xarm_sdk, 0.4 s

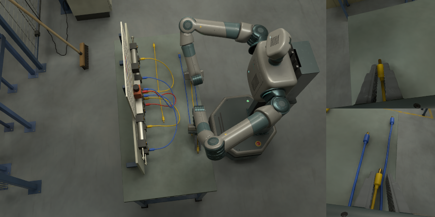R 465 -251 878, 2 -71 -71, -100 -4 1, 25. L 502 332 880, 8 70 -71, 99 -12 0, 15. Base. Camera 706 783 2715, -1 -38 -93, -99 11 -4
right.set_servo_cartesian([465.3, -251.1, 877.8, 179.3, -45.2, -87.4])
right.set_gripper_position(163)
left.set_servo_cartesian([501.8, 331.7, 880.0, -179.8, -44.8, 83.2])
left.set_gripper_position(97)
base.move(0.0, 0.0, 0.0)

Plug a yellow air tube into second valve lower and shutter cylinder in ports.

right.set_servo_cartesian([468.3, -255.4, 876.7, 179.2, -45.2, -87.4])
left.set_servo_cartesian([501.8, 331.7, 879.9, -179.8, -44.8, 83.2])
left.set_gripper_position(3)
base.move(-0.1, 0.0, 0.0)
